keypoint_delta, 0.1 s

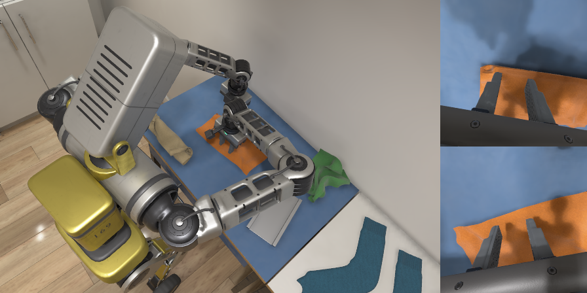R 127 928 572, 0 100 0, -69 0 72, 36. L 146 915 724, 0 100 0, 70 0 -72, 34. Base. Camera 1789, 9 85 52, 99 -11 0

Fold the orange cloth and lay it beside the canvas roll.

R497508505502500503500500501 L522513476500500501498500499 B500500500
